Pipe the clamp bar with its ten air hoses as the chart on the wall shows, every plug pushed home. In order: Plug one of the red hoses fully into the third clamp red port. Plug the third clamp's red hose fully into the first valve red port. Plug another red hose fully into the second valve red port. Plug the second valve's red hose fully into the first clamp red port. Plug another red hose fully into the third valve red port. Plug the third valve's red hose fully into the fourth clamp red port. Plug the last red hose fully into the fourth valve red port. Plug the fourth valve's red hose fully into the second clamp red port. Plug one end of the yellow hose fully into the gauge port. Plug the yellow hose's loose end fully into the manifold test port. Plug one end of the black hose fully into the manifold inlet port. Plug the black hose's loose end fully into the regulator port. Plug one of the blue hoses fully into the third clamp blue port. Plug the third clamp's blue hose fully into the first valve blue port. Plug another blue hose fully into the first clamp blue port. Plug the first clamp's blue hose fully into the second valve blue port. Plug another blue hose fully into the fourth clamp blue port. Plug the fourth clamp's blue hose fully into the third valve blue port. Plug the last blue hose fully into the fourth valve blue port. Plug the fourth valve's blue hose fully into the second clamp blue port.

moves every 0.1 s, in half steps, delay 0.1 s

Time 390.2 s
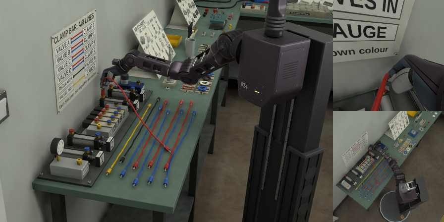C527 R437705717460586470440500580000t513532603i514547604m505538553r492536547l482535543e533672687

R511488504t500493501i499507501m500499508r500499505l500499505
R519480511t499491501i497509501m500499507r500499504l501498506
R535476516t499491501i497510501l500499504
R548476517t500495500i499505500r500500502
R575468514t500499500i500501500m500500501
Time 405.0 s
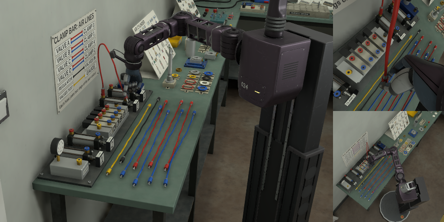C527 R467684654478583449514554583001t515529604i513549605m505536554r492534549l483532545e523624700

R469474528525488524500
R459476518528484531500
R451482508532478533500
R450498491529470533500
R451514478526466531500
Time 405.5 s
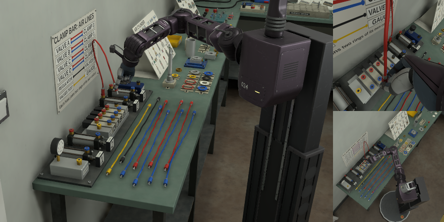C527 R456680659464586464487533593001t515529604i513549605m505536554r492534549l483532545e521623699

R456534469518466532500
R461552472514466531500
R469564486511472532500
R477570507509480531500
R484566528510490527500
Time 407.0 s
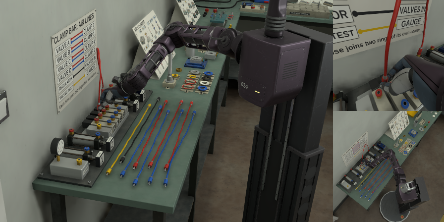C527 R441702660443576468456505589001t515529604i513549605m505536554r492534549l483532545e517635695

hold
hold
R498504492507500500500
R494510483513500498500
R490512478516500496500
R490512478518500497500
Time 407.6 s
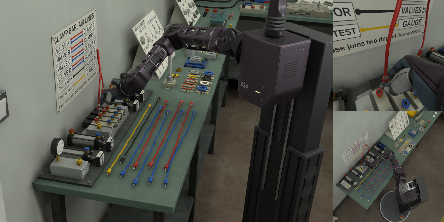C527 R440704659444578472456501590001t515529604i513549605m505536554r492534549l483532545e515640692

R494510483513500498500
R498510487507500500500
R501508494
R501508498
R501508498
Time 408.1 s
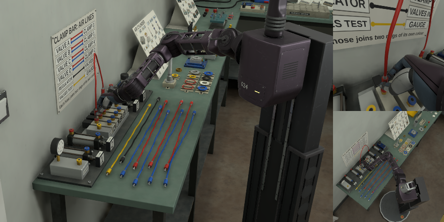C527 R439707656445581478456494589001t515529604i513548605m505536554r492534549l483532545e514644689

R501510498
hold
hold
R501504498
hold
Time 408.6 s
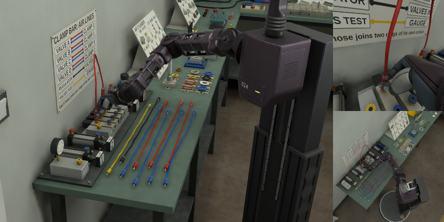C527 R439708656445580478456494589001t515529604i514548604m505536554r492534549l483532545e514645689

hold
hold
R501508498
R501510498
R501510498
hold
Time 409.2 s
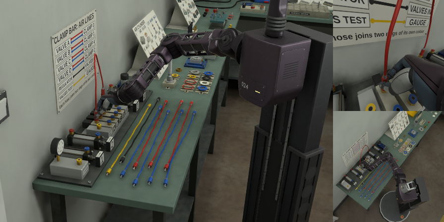C527 R439708656445580478456494589001t516529604i514548604m505536554r492534549l483532545e514645689

hold
R499506497499500497500
R501508498498500496500
R501512498497500498500
R501514498
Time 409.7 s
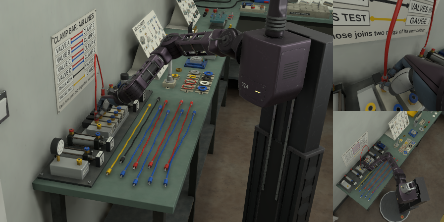C527 R439709656445581477456495590001t516529604i514548604m505536554r492534549l483532545e514645689

hold
hold
hold
R499506497t499509497i502491497
R500502496t499500500i500499500
R500500496t500498500i500502500
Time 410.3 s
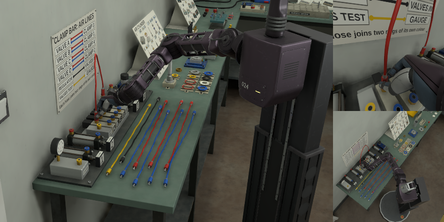C527 R439709656445580477456496590002t517528604i514548604m505536554r492534549l483532545e514645689

R499500497499500497500t500498500i499503500
R499492497500500493500
R499482497502502489500t500499500
R498476499503504488500i500499500
R498476499502504485500i500499500
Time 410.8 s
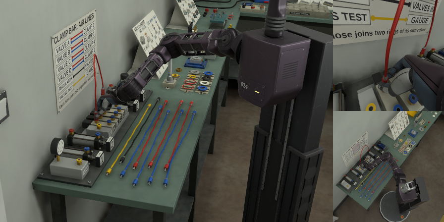C527 R438707656450584478456498590006t517526604i513552605m505536554r492534549l483532545e513644689

R498482499t498499500i500501500m500500504r500500503l500500501
R501492498500500496500
Rt497499500i499502500l500500502
Rm500500504r499500503l500500503
Rt498499500i499501500m500500504
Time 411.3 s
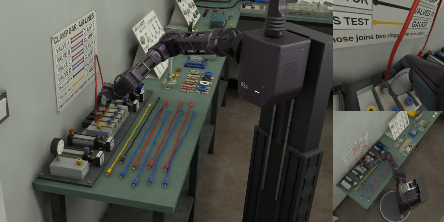C527 R438705656455587479457500590008t515525604i513553605m505536558r492533552l483532546e513643688

R501496498t498505500i500497501m500501504r500500503l500500503
R501490498
R501488498i500496500
Rt500501500
Rt501510497i502488496m500500499l500501499
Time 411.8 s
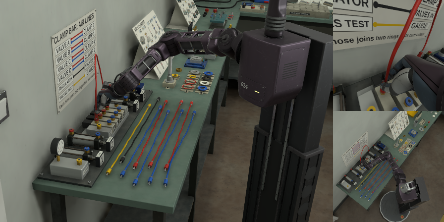C527 R438703656455586479457500590003t512529605i513550605m506537562r492533555l482532550e513642689

R501500498t503523490i505477489m500500497r500500498l500500498
R501502498t505533481i507469480
R501506498t505534480i507468479m500500497r500500497l501500498
R503510499i507469480m500500497l501500498
R503514499t505532482i507470481r500500498
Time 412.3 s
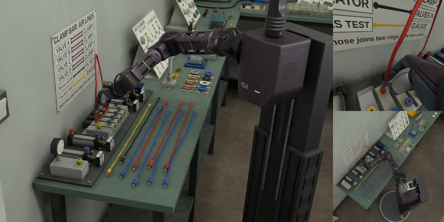C527 R438704656454586479457500590000t513532604i514546604m506537559r492533553l483533548e513643689

R501520498t504530484i506471483m500500497r500500498l500500498
R501526498t503527486i505473485r500500498l500500498
R501528498t503525488i505476487m500500498r499500498
R501532498t502523490i504478489m500500498r499500498l500501498
R499536497t502521491i504479490m500500498
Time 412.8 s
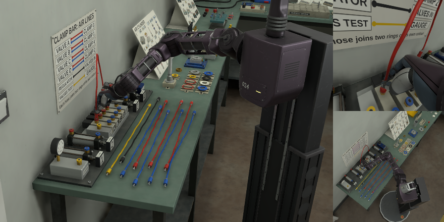C527 R438705656453586478457500590000t513531604i514546605m506537555r492533550l483533545e513644688

R499532497t502520492i504481491r500501499
R501534498m500501499r500501499l500501499
R501534498t502521491i504480491
R501534498t502523489i504478489r500501499
Rt503526488i505476487l500501499
R499526497t503527487i505475486r500501499
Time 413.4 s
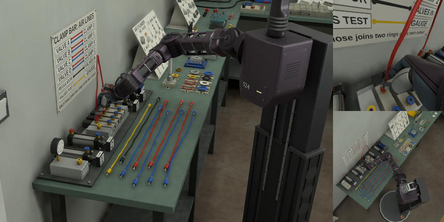C527 R438706656453585478457499590000t514531604i515546604m506538553r492535547l482535543e513644688

R499514497t503529486i505474485r500501499
R499504497i505473485
R499496497r500501500
R501494498t503528486i505474485
R501494498t503526488i505477487
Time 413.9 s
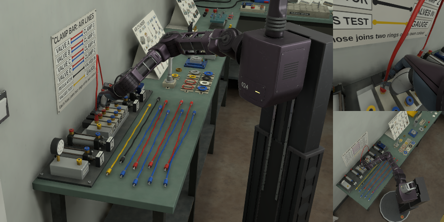C527 R438705656455586478457500590000t513531604i514546605m506538553r492536547l482535542e513643689

Rt502522491i504480490
Rt501519492i503483492
Rt502517494i503485494
Rt501515495i502487495
Rt501513495i501488495
Rt501512496i500490496
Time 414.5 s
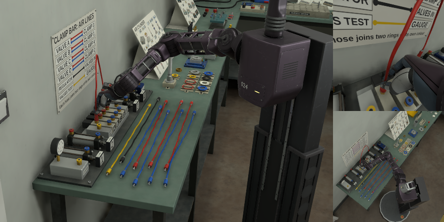C527 R438705656455587479457500590000t513530604i514546605m506538553r492536547l482535542e513643689

Rt501510497i501492497
Rt501509497l500500501
Rt501508498i501494498m500499501r500500501
Rt501501499i500500499m500500503
R509494501t500495500i499507500m500497506r500499504l501499503
R518486506t501494500i499508500m500499505r500498507l501498504
R530486504500498500500t500494500i499508500
R541494494500496500500m500500502
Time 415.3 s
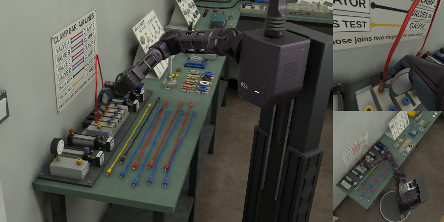C527 R441703657454586478457500590008t513525604i513554605m506536559r492534553l482533547e514640691

R560512470503486502500i500502500m500500503r500500502l500500501
R580532448507474504500m499500502l500500501
R590544430506462506500m499500502l500500501
R590546423502458508500i500499500l500500501
R589542418499458509500l500500501e504530493
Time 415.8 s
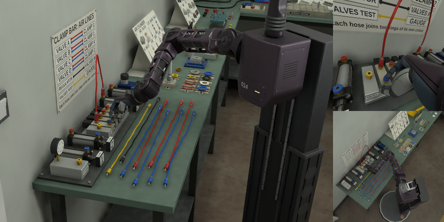C527 R460710644457585471437494577011t512523604i513556605m505536562r492534555l482533548e517642692

R589538418498458508500l500500501
R588528415496460511500l500500501
R590520416495462513500
R590508416493464516500e527562493
R587496419491468518500e543570495
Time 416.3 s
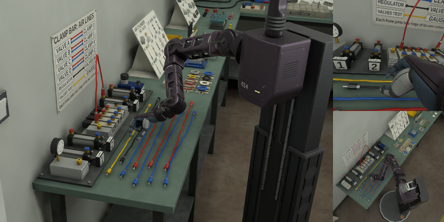C527 R482716622461580454415488552010t512523604i513555605m505536562r492534555l482533549e520655690

R577482429493476524500e563578500
R563470442495484527500e583584498
R543458463502498532500e613590497
R526444488509512536500e636590490
R507444520520524533500e640576481
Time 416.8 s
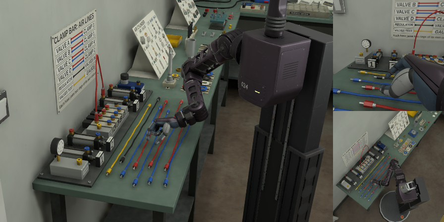C527 R496707610448569449416468544010t512523604i513555605m505536562r492534555l482533549e543676688

R490450548530534527500e631564471
R481464568535540519500e617550463
R478474580539542509500e600540457
R480486588540540498500e587530456
R486494594542540492500e574526453
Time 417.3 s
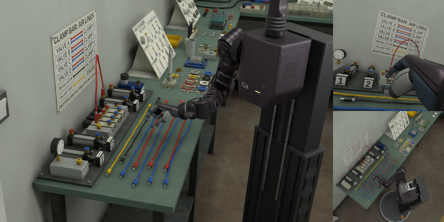C527 R492698628429570490437444553010t512523604i513555605m505536562r492534555l482533549e570688680

R493500598540538487500e564520454
R497504598540536480500e554518453
R503508600537534473500e545516455
R511512599535532469500e537514457
R519516602532530466500e532510461
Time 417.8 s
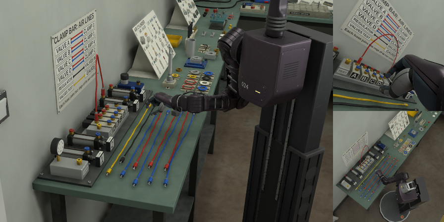C527 R493699655447578534441438551010t512523604i513555605m505536562r492534555l482533549e584692669

R525520599530528462500e525508466
R531522597526524457500e522506471
R535522598522522455500e518504478
R542524597519518453500e517500487
R548526599518514450500e518496497
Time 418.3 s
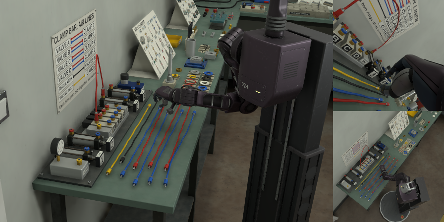C527 R503705681485580558431450552010t512523604i513555605m505536562r492534555l482533549e590693663

R554528597514508450500e522494494
R559528596509504450500e523494488
R565530594505500449500e530482513
R570530593503496453500e537460548
R574528595501490456500
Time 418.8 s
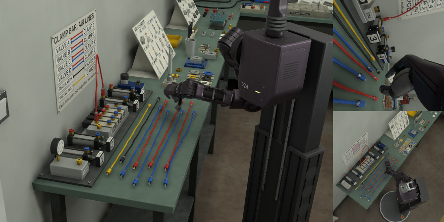C527 R519712706521574564416480550010t512523604i513555605m505536562r492534555l482533549e598688666

R577528597500484461500
R575526589500480469500
R566524577501478479500
R550528557501482487500
R530532536501488494500
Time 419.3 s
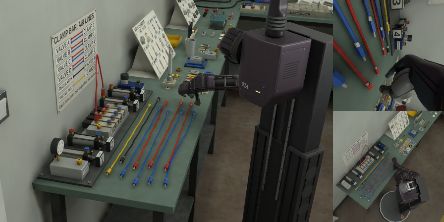C527 R537719728528567568407502536010t512523604i513555605m505536562r492534555l482533549e611671678

R514526515501494498500
R505512503
hold
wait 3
R498500496
R496498495
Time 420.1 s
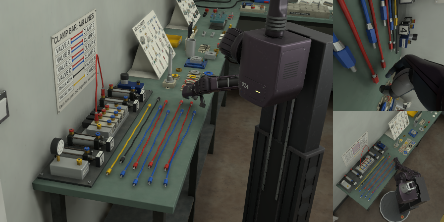C527 R539723731526567569406502533010t512523604i513555605m505536562r492534555l482533549e611671678

hold
hold
R498502499
R498510499
R500520500
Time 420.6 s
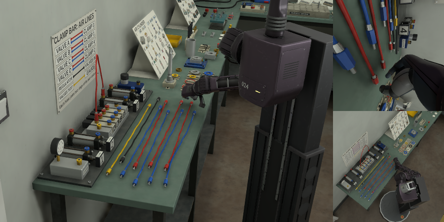C527 R538723730526567569406502533010t512523604i513555605m505536562r492534555l482533549e611672677

R500526500
R499524497
R499518497
R501512498
R499508497
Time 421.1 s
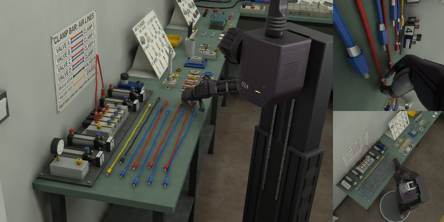C527 R538729731526567569406503533010t512523604i513555605m505536562r492534555l482533549e609674676

R499502497e499496506
hold
hold
hold
Rt500505500i500496500
hold
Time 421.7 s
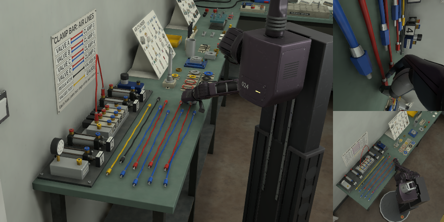C527 R538729731526567569406502534010t512523604i513555605m505536562r492534555l482533549e609674676

R502500497
Rt500504500i501495500
Rt500504500i501494500
Rt500501500i500498500
Rt502514495i503484494m500501499r500500499
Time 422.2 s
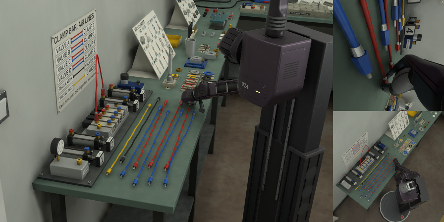C527 R539729731526567570406502533004t512528605i513553606m505536562r492534555l482533549e610674676

Rt504529486i506470484m500500498r500500497l500500498
Rt506538477i509462475m500500497l501500498
R499502497i508464476
Ri508464476m500500497r500500498l501501498
Rt506536477r500500498l500500498
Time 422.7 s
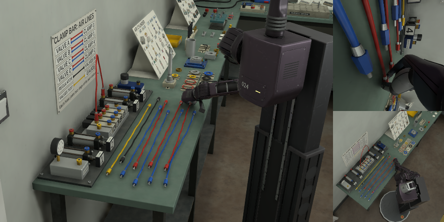C527 R539729731526567570406502533000t513531604i513550605m505536559r492534553l483533547e610674676

Rm500500497r500500498l500500498
Rr500500498l500500498
R498498499
R498492499m500500498r500500498l500500498
R498482499
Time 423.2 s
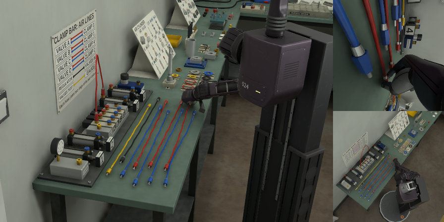C527 R539729731526567569406502534000t513532604i513551605m505537556r492534549l482534544e610674676

R499472497t504529484i507468482m500500498r499501498l500501499
R502474497t503522490i505475488m500500498l500501499
R499484497t501516493i503481492m500500498
Rm500501498r500501499l500501499
hold
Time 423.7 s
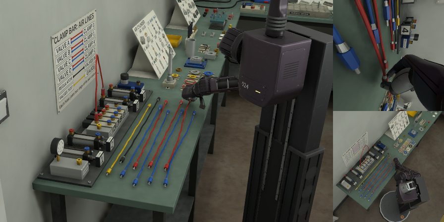C527 R539724731526567569406502533001t514530604i513551605m505537553r491535547l482535543e611671678

hold
hold
hold
Rr500501500l501497503
hold
Rl502497503
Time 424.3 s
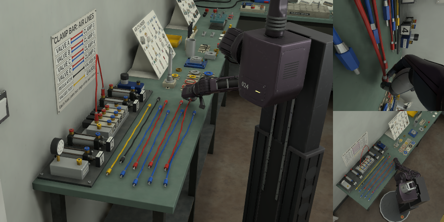C527 R539724731526567569406502533002t514530604i513551605m505538552r492536547l482533544e611671678

hold
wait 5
R492478493495498509500
R480458486486498520500
R460440476477500531500
R441430467472500539500
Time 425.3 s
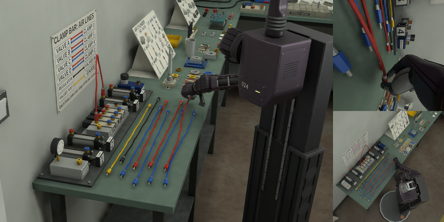C527 R536719729520573565406496533002t514530604i513551605m505538552r492536547l483532546e612668679

R425428458467500541500
R419430452465500540500
R414434449462500536500
R412438448462502533500
R409442446461502530500e437540512
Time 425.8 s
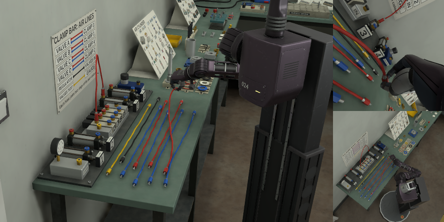C527 R516703718492591540411476538002t514530604i513551605m505538552r492536547l483532546e606668686

R407444445459502529500e424562494
R405448444458502528500
R405452441457504526500e412530515
R406460442457508521500e408522518
R404464438454508519500e402522512
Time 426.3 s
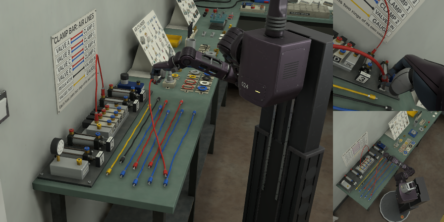C527 R491690703470595505419472551002t514530604i513551605m505538552r492536547l483532546e585679687

R403472436452510518500e405512511
R403482433453512516500e409508504
R404496434455516513500e410512491
R406508435456520511500e411524470
R409526434457522509500
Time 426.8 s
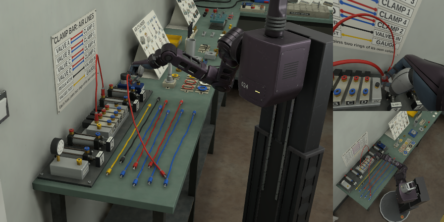C527 R466685686456586472429486568002t513530604i513551605m505538552r492536547l483532546e561683686

R413544434460524509500
R423560442467526508500
R437566453476524509500
R453560465485518505500
R467546478492512505500
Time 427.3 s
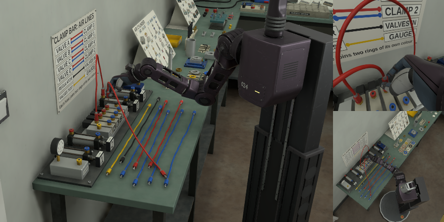C527 R446697672443572459445504583002t513530604i513551605m505538552r492536547l483532546e547692668

R483526490
hold
R503500499500500500500
hold
hold
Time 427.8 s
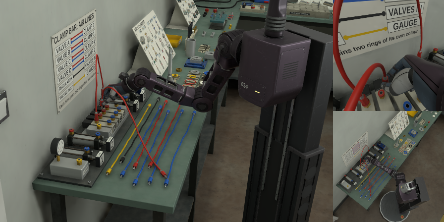C527 R443702670441570460448505585002t513530604i513551605m505538552r492536547l483532546e546693665

hold
hold
hold
hold
hold
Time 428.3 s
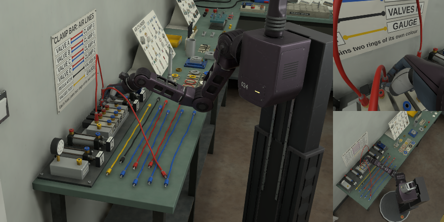C527 R443702670441570460448505585002t513530604i513551605m505538552r492536547l483532546e546693665

hold
hold
hold
hold
hold
